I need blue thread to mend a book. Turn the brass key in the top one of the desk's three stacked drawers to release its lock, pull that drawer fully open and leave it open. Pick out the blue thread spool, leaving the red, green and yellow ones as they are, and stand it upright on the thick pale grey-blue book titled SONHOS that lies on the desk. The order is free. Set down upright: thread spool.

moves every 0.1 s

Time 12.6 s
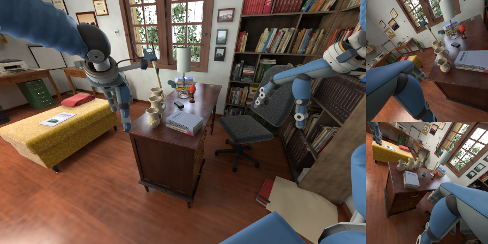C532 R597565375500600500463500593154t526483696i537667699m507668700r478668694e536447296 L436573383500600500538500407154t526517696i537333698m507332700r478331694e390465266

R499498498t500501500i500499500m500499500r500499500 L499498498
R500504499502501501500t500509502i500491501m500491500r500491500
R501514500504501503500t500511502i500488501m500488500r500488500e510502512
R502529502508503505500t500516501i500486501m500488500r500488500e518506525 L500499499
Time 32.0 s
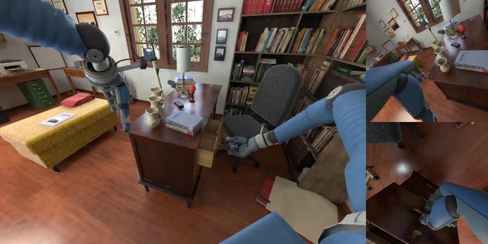C533 R577662439407500536500600500000t538563698i538593698m510556622r482553608e630541346 L436573382500600500538500407154t526517696i537333698m507332700r478331694e389465265

R568499473
R567499473
R565499474
R562499475
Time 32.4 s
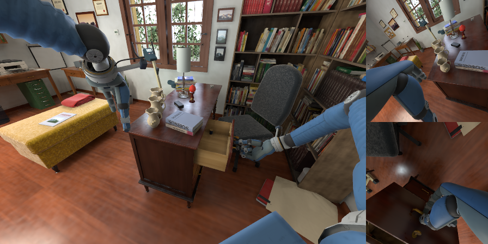C533 R595662433407500536500600500000t538563698i538593698m510556622r482553608e638542339 L436573382500600500538500407154t526517696i537333698m507332700r478331694e388465265

R555499477
R548498480
R539498483
R532498485
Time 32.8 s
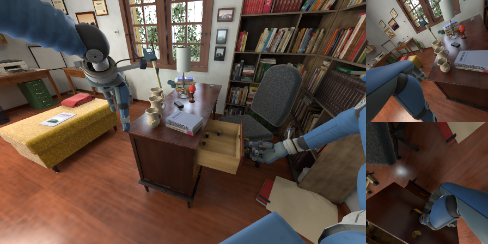C533 R611662426407500536500600500000t538563698i538593698m510556622r482553608e644545335 L436573382500600500538500407154t526517696i537333698m507332700r478331694e388465265

R526498488
R520498490
R513498492
hold
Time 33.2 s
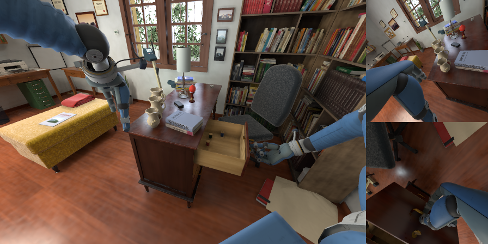C533 R617662424407500536500600500000t538563698i538593698m510556622r482553608e645546333 L436573382500600500538500407154t526517696i537333698m507332700r478331694e388465265

R503498496
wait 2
Rt504491500i500505500
Rt508494499i499505500
Rt510495498i499505500
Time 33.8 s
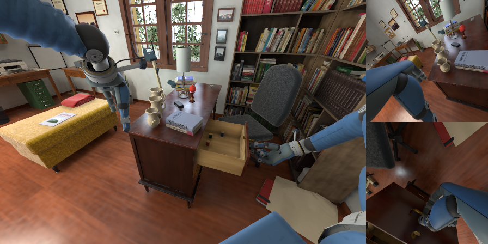C533 R618662424407500535500600500000t542558698i537596698m510556622r482553608e646547332 L436573382500600500538500407154t526517696i537333698m507332700r478331694e388465265

Rt502491499i500505500
R498496499t494493501i500503501
Rt491495502i500501501
Rt493499501i500499501
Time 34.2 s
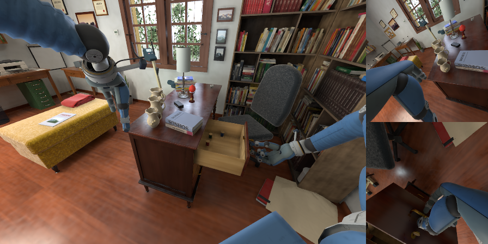C533 R618662424407500536500600500002t541550698i537601699m510556622r482553608e646547332 L435573382500600500538500407154t526517696i537333698m507332700r478331694e388465265

hold
Rt498500500
hold
hold
hold
hold
R500496498
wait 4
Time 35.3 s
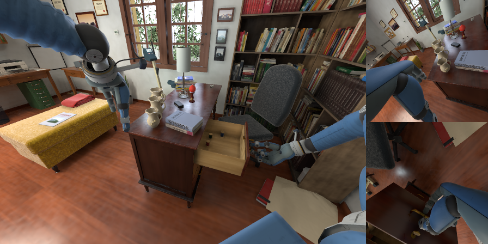C533 R618662423407500536500600500002t537550698i537600699m510556622r482553608e646547332 L436573382500600500538500407154t526517696i537333698m507332700r478331694e388465265

R508496495
R517496491
R530496487
R536494485500500499500e501511499
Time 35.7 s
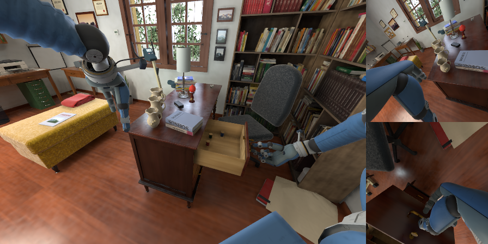C533 R622662422407500536500600500002t537550698i537600699m510556622r482553608e647547331 L436573382500600500538500407154t526517696i537333698m507332700r478331694e388465265

R533489487500500497500e500502500 Le502504507
R524484491499501495500e498488501
R515478494500501494500e495478505
R510476496499502493500e493472507
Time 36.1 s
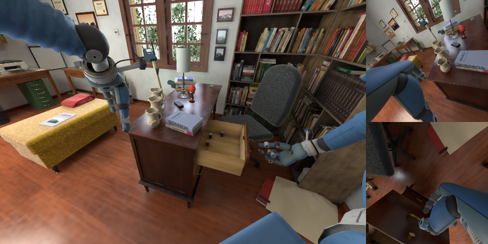C533 R631660419407504537504600499002t537550698i537600699m510556622r482553608e648544330 L435573382500600500538500407154t526517696i537333698m507332700r478331694e387466265

R505472499499502492500e484462512
R499469502499502490500e476456518
R494465505499502489500e467451523
R491462506499502488500e463447521
